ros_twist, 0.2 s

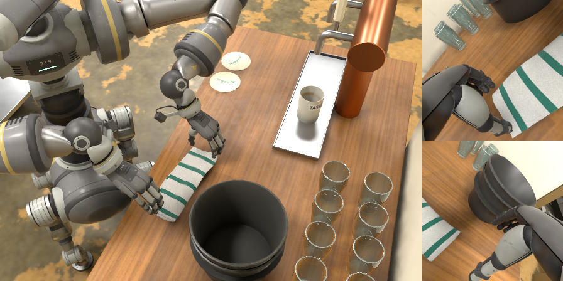R 637 105 1038, 0 0 -100, 73 69 0, 79, tips 13 -7 104, 17 85 105, 3 85 105, -11 86 103, -23 83 88. L 488 317 937, -4 -3 -100, -82 -57 5, 59, tips 12 -4 105, 18 -76 105, 3 -76 105, -11 -77 102, -22 -75 91. Camera 1209 34 1869, -60 25 -76, 41 91 -1

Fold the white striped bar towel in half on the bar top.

right_twist: {linear: {x: 0.000, y: 0.000, z: 0.000}, angular: {x: 0.00, y: 0.00, z: 0.00}}
right_gripper: {position: 0.079}
right_thumb: {thumb_x: 0.000, thumb_y: 0.000, thumb_z: 0.000}
right_index: {index_x: 0.000, index_y: 0.000, index_z: 0.000}
right_middle: {middle_x: 0.000, middle_y: 0.000, middle_z: 0.000}
right_ring: {ring_x: 0.000, ring_y: 0.000, ring_z: 0.000}
right_little: {little_x: 0.000, little_y: 0.000, little_z: 0.000}
left_twist: {linear: {x: -0.002, y: 0.008, z: -0.025}, angular: {x: 0.11, y: -0.09, z: -0.05}}
left_gripper: {position: 0.061}
left_thumb: {thumb_x: 0.000, thumb_y: 0.000, thumb_z: 0.000}
left_index: {index_x: 0.000, index_y: 0.000, index_z: 0.000}
left_middle: {middle_x: 0.000, middle_y: 0.000, middle_z: 0.000}
left_ring: {ring_x: 0.000, ring_y: 0.000, ring_z: 0.000}
left_little: {little_x: 0.000, little_y: 0.000, little_z: 0.000}
